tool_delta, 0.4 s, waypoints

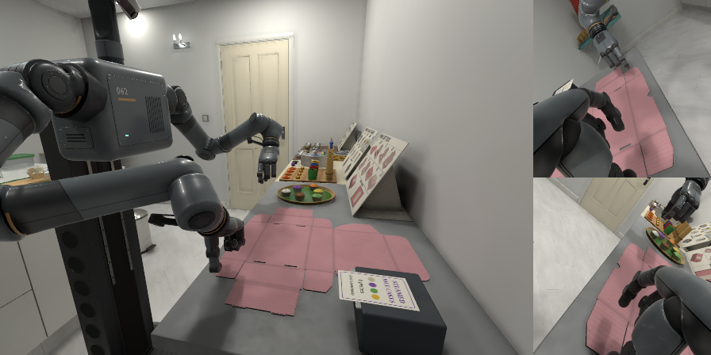R -104 320 498, 3 99 10, 25 -11 96, 35, tips 17 12 112, 27 83 117, 6 44 75, -13 41 67. L -11 241 855, -2 100 -9, 7 9 99, 29, tips 17 -15 110, 27 -77 110, 6 -44 75, -13 -40 67. Base. Camera 362, -1 25 97, 100 2 0

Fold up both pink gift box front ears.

R500499509500500500491t500506495i500494492m500500500r500500499 L505480569502500520494t500495497i499506498m500500498r500500499 B500500500
